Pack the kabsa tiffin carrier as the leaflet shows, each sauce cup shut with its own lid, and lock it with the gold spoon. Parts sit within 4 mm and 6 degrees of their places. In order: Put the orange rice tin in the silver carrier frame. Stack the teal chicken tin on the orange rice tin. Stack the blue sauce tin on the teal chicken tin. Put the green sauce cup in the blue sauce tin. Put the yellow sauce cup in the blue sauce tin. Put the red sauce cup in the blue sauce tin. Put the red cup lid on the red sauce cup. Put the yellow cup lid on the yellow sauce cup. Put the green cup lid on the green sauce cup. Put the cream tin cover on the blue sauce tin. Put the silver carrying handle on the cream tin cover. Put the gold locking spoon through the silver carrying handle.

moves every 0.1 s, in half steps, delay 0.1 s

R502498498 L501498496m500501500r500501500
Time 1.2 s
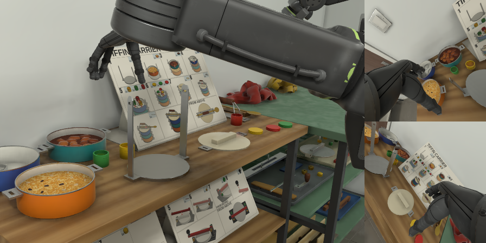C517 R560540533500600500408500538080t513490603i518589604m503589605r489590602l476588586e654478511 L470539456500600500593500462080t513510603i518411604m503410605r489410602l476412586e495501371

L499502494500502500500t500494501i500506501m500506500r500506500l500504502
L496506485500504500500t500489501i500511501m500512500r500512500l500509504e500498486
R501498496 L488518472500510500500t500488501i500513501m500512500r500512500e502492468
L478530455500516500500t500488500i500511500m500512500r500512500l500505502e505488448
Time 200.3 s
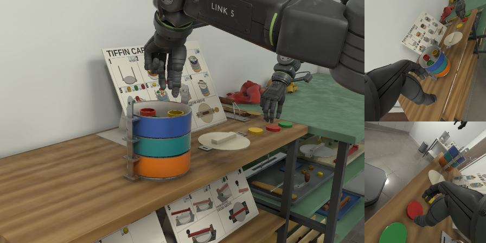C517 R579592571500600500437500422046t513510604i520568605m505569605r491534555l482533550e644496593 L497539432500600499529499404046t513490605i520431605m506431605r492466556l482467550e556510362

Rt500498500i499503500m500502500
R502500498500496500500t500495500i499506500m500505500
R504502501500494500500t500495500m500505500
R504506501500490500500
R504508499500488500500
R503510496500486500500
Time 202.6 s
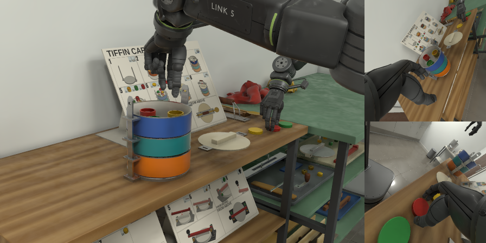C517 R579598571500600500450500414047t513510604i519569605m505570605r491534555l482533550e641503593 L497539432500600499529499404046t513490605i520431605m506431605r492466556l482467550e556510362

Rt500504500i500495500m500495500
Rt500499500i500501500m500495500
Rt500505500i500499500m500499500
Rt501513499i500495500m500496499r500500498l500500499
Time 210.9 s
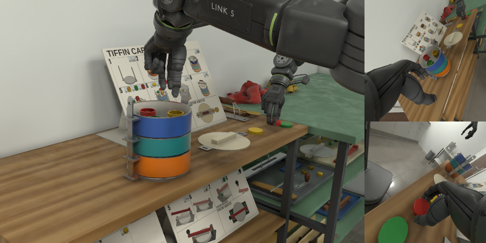C517 R579594571499600498450498414040t512511604i520563605m505564605r492534550l482534545e642500593 L497539432500600499529499404046t513490605i520431605m506431605r492466556l482467550e556510362

hold
hold
R498494498
R497490495
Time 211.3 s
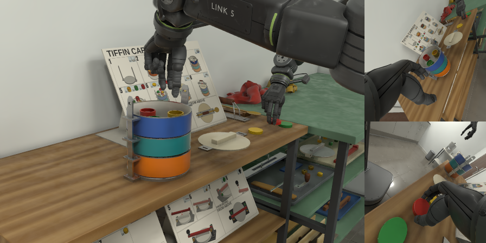C517 R579594571499600498450498414040t512511604i520563605m505564605r492535548l482535544e643499593 L497539432500600499529499404046t513490605i520431605m506431605r492466556l482467550e556510362

R489480490
R484470486500500498500
R475456480498502498500
R465446475
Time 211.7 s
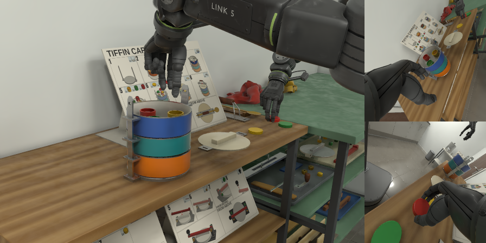C517 R577590570499600498450498414040t512511604i520563605m505564605r492535548l482535544e643498593 L497539432500600499529499404046t513490605i520431605m506431605r492466556l482467550e556510362

R458438468498504498500
R455436463
R451436461498504498500
R445440460
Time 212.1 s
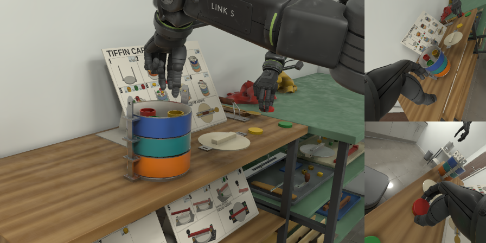C517 R571582566501600497448498415040t512511604i520563605m505564605r492535548l482535544e642498594 L497539432500600499529499404046t513490605i520431605m506431605r492466556l482467550e556510362

R441450459
R435458457
R431464456
R428466455e444550496
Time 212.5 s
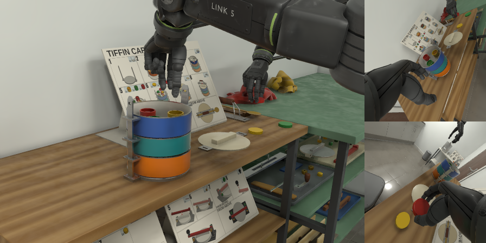C517 R561573559502600497447498415040t512511605i520563605m505564605r492535548l482535544e638502594 L497539432500600499529499404046t513490605i520431605m506431605r492466556l482467550e556510362

R426468453
R424468451500502502500
R426468449
R428470450
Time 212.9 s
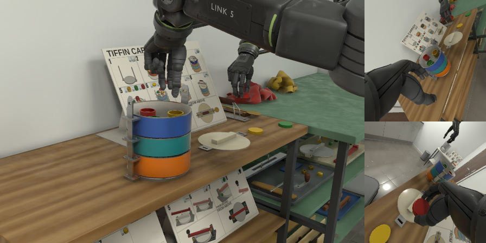C517 R547567551502600497447498415040t512511605i520563605m505564605r492535548l482535544e628511593 L497539432500600499529499404046t513490605i520431605m506431605r492466556l482467550e556510362

R430472452
R428472453
R428472453
R426472451
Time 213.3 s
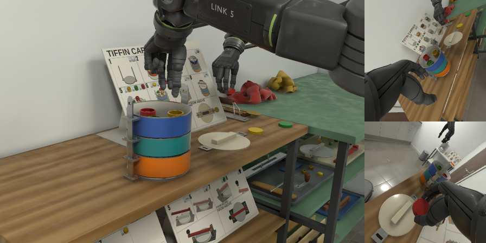C517 R534562543501600496446498416040t512511605i520563605m505564605r492535548l482535544e616517590 L497539432500600499529499404046t513490605i520431605m506431605r492466556l482467550e556510362

R426472451
R426470451
R426472449500502500500
R427474447
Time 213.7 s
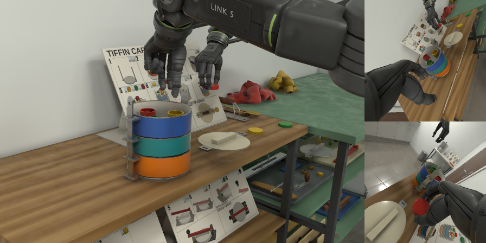C517 R521558535502600496446498416040t512511605i520563605m505564605r492535548l482535544e602520584 L497539432500600499529499404046t513490605i520431605m506431605r492466556l482467550e556510362

R429480444
R432484438
R436490436502498502500
R440492435
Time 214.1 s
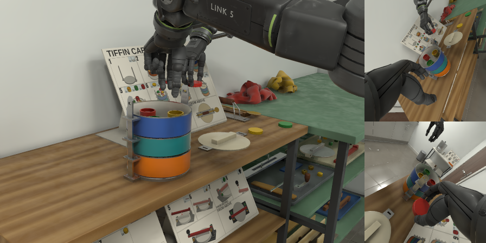C517 R510555526502600496446498416040t512511605i520563605m505564605r492535548l482535544e588521576 L497539432500600499529499404046t513490605i520431605m506431605r492466556l482467550e556510362

R442494435500496502500
R443496433e439490435
R443498431500498502500
R445500430500498502500
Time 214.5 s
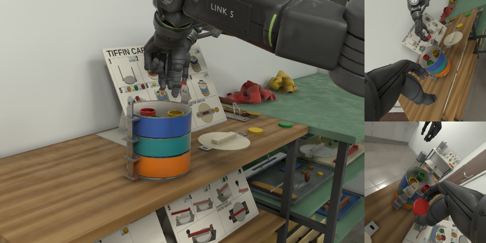C517 R498554514502600496448498415040t512511605i520563605m505564605r492535548l482535544e577520565 L497539432500600499529499404046t513490605i520431605m506431605r492466556l482467550e556510362

R446500428
R446500426500498502500
R448502424502498502500
R454506423501496504500
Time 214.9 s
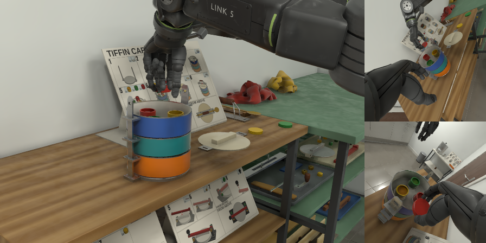C517 R488554502503600496449498414040t512511605i520563605m505564605r492535548l482535544e568518553 L497539432500600499529499404046t513490605i520431605m506431605r492466556l482467550e557510362

R463514432
R473522446
R486532468500500502500
R496536485
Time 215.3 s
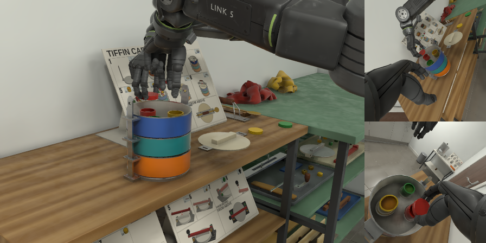C517 R482556490502600497450498413040t512511605i520563605m505564605r492535548l482535544e561516539 L497539432500600500529500404046t513490605i520431605m506431605r492466556l482467550e557510362

R502532498
R503524505
hold
hold
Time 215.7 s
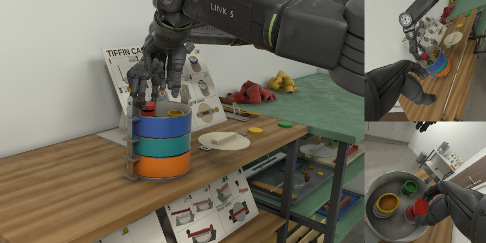C517 R481562490501600497450498413040t512511605i520563605m505564605r492535548l482535544e561518535 L497539432500600500529500404046t513490605i520431605m506431605r492466556l482467550e557510362

hold
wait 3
R506498503
hold
R505498505
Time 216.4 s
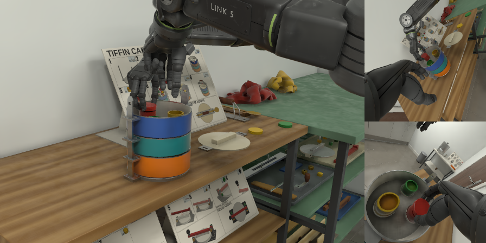C517 R481562490501600497450498413040t512511605i520563605m505564605r492535548l482535544e561519536 L497539432500600500529500404046t513490605i520431605m506431605r492466556l482467550e557510362

hold
hold
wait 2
R506500503498500500500
R505500505498500498500
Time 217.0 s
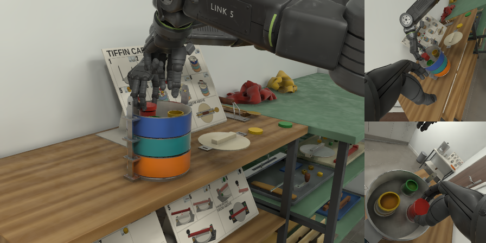C517 R481562490501600497450498413040t512511605i520563605m505564605r492535548l482535544e561519536 L497539432500600500529500404046t513490605i520431605m506431605r492466556l482467550e557510362

R505502505496500497500
R503500505
R503500505
R503500505498500500500t503522496i498488498r500501499l500501499
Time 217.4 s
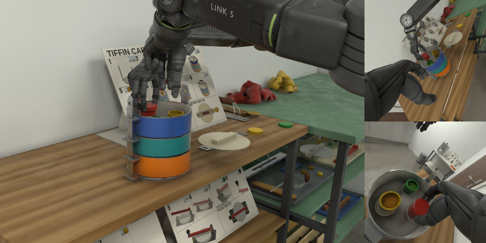C517 R482563491502600495450497413040t512511605i520563605m505564605r492535548l482535544e561519536 L497539432500600500529500404046t513490605i520431605m506431605r492466556l482467550e557510362

R505502505
R506504503
R506504501
R504504501
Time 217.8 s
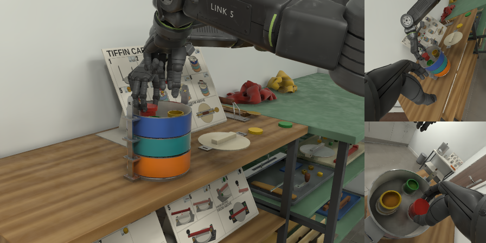C517 R482563491503600494450497413040t514511605i520563606m505564605r492536547l482536543e561519536 L497539432500600500529500404046t513490605i520431605m506431605r492466556l482467550e557510362

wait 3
Rt501523496m500490498
R502500500
hold
R502500498
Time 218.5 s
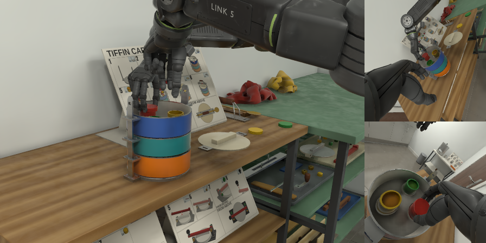C517 R482563491503600494450496413040t514511605i520562606m505563605r492536547l482536543e561519536 L497539432500600500529500404046t513490605i520431605m506431605r492466556l482467550e556510362

Rt500523495
hold
R504500499
hold
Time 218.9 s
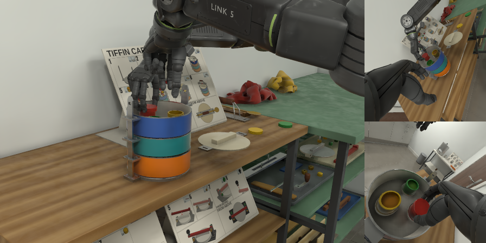C517 R482563490503600494450496413039t513511604i520562606m505564605r492536547l482536543e561519535 L497539432500600500529500404046t513490605i520431605m506431605r492466556l482467550e557510362

hold
hold
hold
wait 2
R502500502
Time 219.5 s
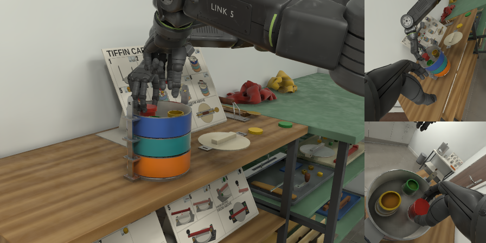C517 R482563490503600494450496413039t513511604i520562606m505564606r492536547l482536543e561519535 L497539432500600500529500404046t513490605i520431605m506431605r492466556l482467550e557510362

hold
hold
hold
R502500500
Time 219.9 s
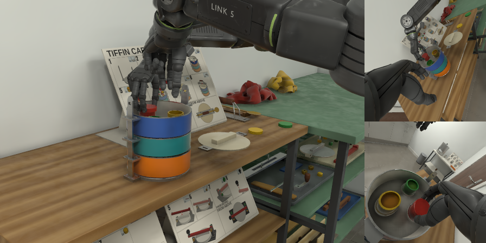C517 R481563490503600494450496413039t513511604i520562606m505564606r492536547l482536543e561519535 L497539432500600500529500404046t513490605i520431605m506431605r492466556l482467550e557510362

hold
R502502500
hold
R504504503
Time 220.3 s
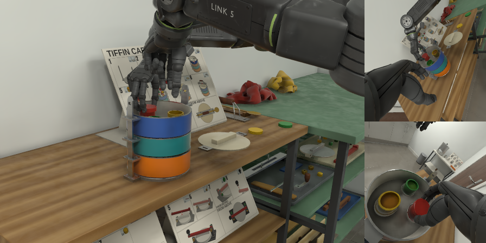C517 R481563490503600494450496413039t512511604i520562606m505564606r492536547l482536543e561519535 L497539432500600500529500404046t513490605i520431605m506431605r492466556l482467550e556510362

hold
R504506503
hold
R504508503
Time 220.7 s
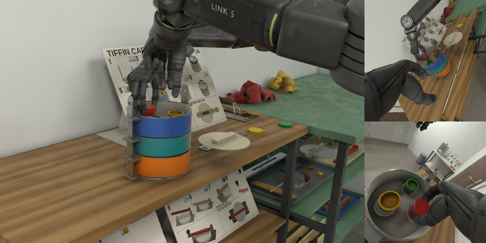C517 R481564490502600494450496413039t512511604i520562605m505564606r492536547l482536543e561519535 L497539432500600500529500404046t513490605i520431605m506431605r492466556l482467550e556510362

hold
hold
R504508503t502533491i498484496m500485495
Rt503541486i498479494m500481493
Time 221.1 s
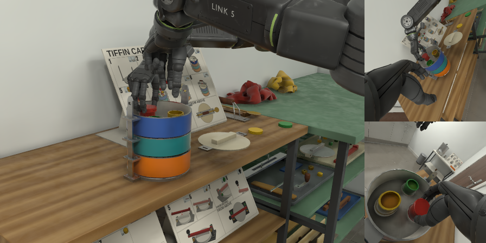C517 R481564490502600494450496413039t512511604i520562605m505564605r492536547l482536543e561519535 L497539432500600500529500404046t513490605i520431605m506431605r492466556l482467550e556510362

R504510503t504542485
hold
R504512503m500481493
R504512503
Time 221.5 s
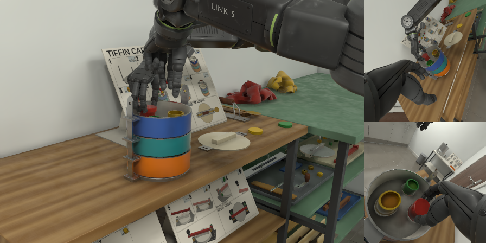C517 R481564490502600494450496413038t512511604i521561605m505563605r492536547l482536543e561519535 L497539432500600500529500404046t513490605i520431605m506431605r492466556l482467550e556510362

R504514503
hold
hold
hold
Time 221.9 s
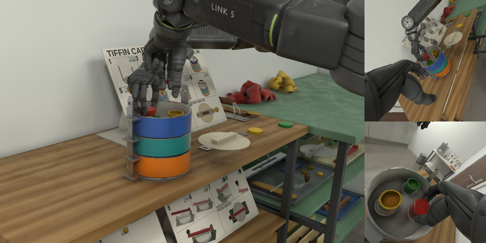C517 R481565490502600494450496413038t512511604i521561605m506563605r492536547l482536543e561520534 L497539432500600500529500404046t513490605i520431605m506431605r492466556l482467550e556510362

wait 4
Rt506541484
hold
R504508503
hold
R504510503
R504512503
R504514503t506541485i496479493
hold
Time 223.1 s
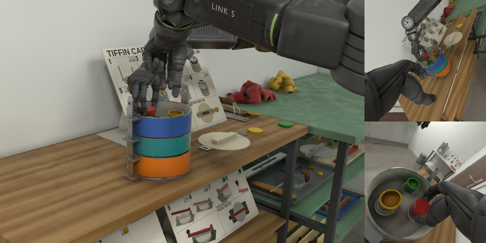C517 R481565490502600494450496413038t512512604i521562605m506564605r492536547l482536543e561520534 L497539432500600500529500404046t513490605i520431605m506431605r492466556l482467550e556510362

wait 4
R504510503
R504508503
R504506503
R504504503
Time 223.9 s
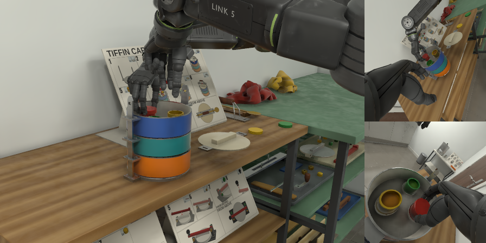C517 R481565490502600494450496413038t512511604i521561605m506564605r492536547l482536543e561520534 L497539432500600500529500404046t513490605i520431605m506431605r492466556l482467550e556510362

R504502503
R504500503
R504498501
R506496503
hold
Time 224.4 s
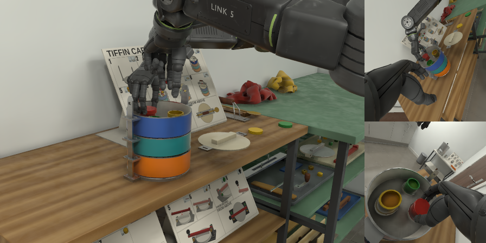C517 R481565490503600495450497413038t513511604i521562605m506563605r492536547l482536543e561520534 L497539432500600500529500404046t513490605i520431605m506431605r492466556l482467550e556510362

R506496503
hold
hold
hold
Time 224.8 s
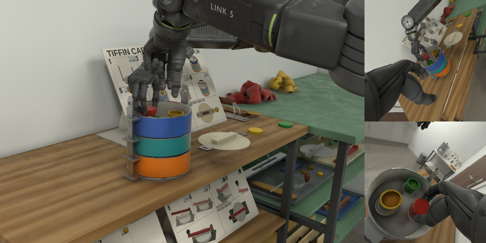C517 R482565490503600495450497413038t514511604i521562605m506563605r492536547l482536543e561520535 L497539432500600500529500404046t513490605i520431605m506431605r492466556l482467550e557510362

R504496501
hold
R506494501
R506494501
R504494503
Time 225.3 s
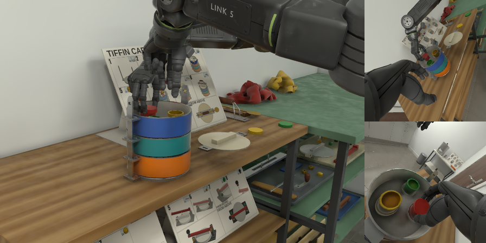C517 R482564490503600494450497413038t514511604i521562605m506563605r492536547l482536543e561520535 L497539432500600500529500404046t513490605i520431605m506431605r492466556l482467550e557510362

R504494503
hold
hold
hold
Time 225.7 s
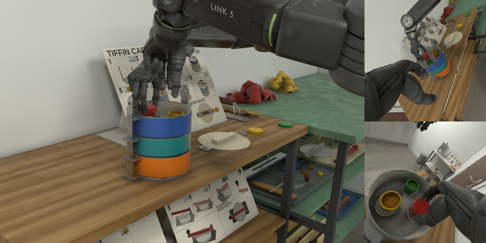C517 R482563490503600494450497413038t514511604i521562605m506563605r492536547l482536543e561520535 L497539432500600500529500404046t513490605i520431605m506431605r492466556l482467550e557510362

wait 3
R504500503
R504502503
R504504501
hold
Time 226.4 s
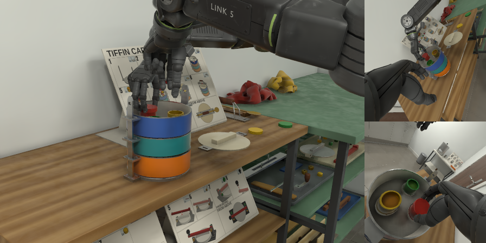C517 R482564491503600494450497413038t514511604i521562605m506563605r492536547l482536543e561520535 L497539432500600500529500404046t513490605i520431605m506431605r492466556l482467550e557510362

R504502501
hold
hold
hold
Rt503533491i497484496m500485496
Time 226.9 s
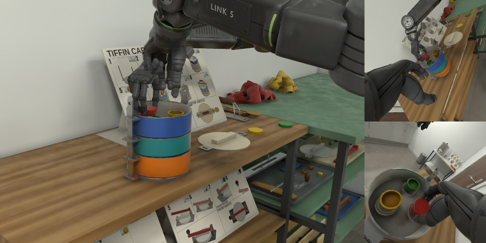C517 R482564490503600494450497413038t514511604i521562605m506563605r492536547l482536543e561520535 L497539432500600500529500404046t513490605i520431605m506431605r492466556l482467550e557510362

Rt501512499i499495499m500495499
Rt500499500i500501500m500501500
Rt500499500m500501500
Rt500499500i500502500m500502500
Rt500499500i500502500m500502500
Rt500495499i500505500m500506500r500499501l500499501
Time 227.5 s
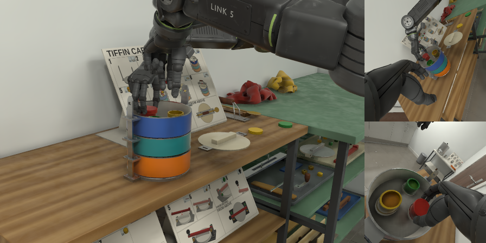C517 R482564490503600494450497413043t514509604i521564605m505565605r492536547l482536543e561520535 L497539432500600500529500404046t513490605i520431605m506431605r492466556l482467550e557510362

Rt500494500i500509500m500509500r500498503l501498502
Rt499497500i499507500m500506500r500499505l501497504
Rt499500500m500502500r500499504l500499504
Rt499502500l500499503
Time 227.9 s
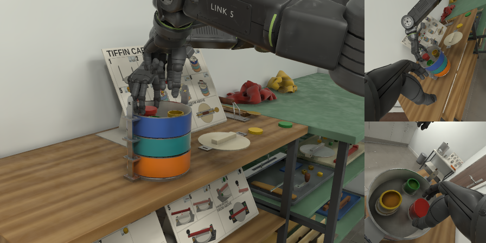C517 R482564490503600494450497413056t513503604i520572605m506573605r492534550l482533545e561520535 L497539432500600500529500404046t513490605i520431605m506431605r492466556l482467550e557510362

Rr500500502l500499502
Rr500500502l501499502
Rt500501500
Rr500500502
hold
Rl500501501
R504494501r500500501
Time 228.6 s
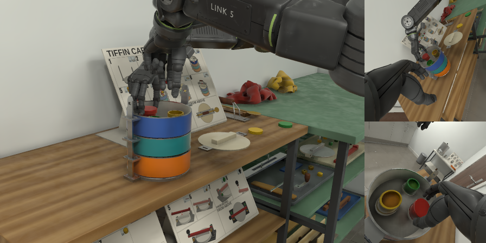C517 R482564490503600494450497413054t513506604i520573605m505573605r492534555l483532549e561520535 L497539432500600500529500404046t513490605i520431605m506431605r492466556l482467550e557510362

R504490501
R504478503
R504464503e494478503
R504448501
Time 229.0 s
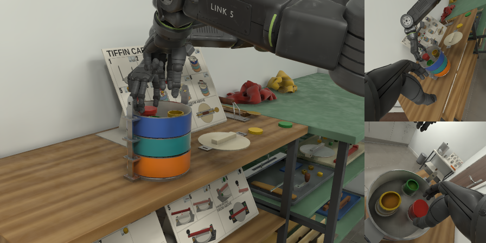C517 R482563490503600495450497413054t513506604i520573605m505573605r492534556l483533550e561519535 L497539432500600500529500404046t513490605i520431605m506431605r492466556l482467550e557510362

R502432498
R512426504
R524428516
R544442532502498500500
